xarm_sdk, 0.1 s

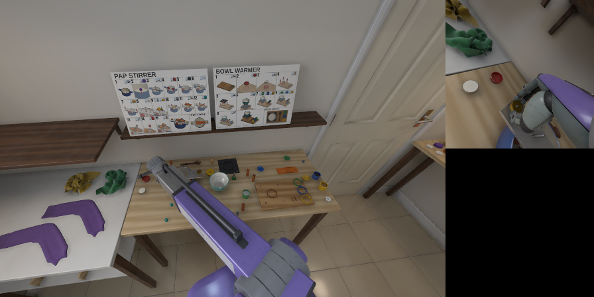R 732 208 107, 0 -1 -100, 100 5 0, 19, tips 16 30 121, 24 64 122, 7 64 122, -8 30 73, -16 30 64. Base. Camera 31 136 892, 66 -31 -69, -43 -90 0
arm.set_servo_cartesian([732.4, 207.9, 107.2, -180.0, 0.4, 92.9])
arm.set_gripper_position(171)
arm.move_thumb(15.9, 29.9, 121.3)
arm.move_index(23.8, 63.6, 122.5)
arm.move_middle(7.0, 63.6, 122.4)
arm.move_ring(-8.3, 30.1, 73.4)
arm.move_little(-16.4, 30.5, 64.2)
base.move(0.0, 0.0, 0.0)

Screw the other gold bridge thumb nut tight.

arm.set_servo_cartesian([732.7, 208.3, 107.1, -180.0, 0.5, 80.5])
arm.set_gripper_position(35)
arm.move_thumb(19.2, 62.2, 105.6)
arm.move_index(20.9, 47.7, 117.0)
arm.move_middle(5.6, 46.5, 114.2)
arm.move_ring(-8.3, 29.1, 69.4)
arm.move_little(-15.7, 29.7, 61.6)
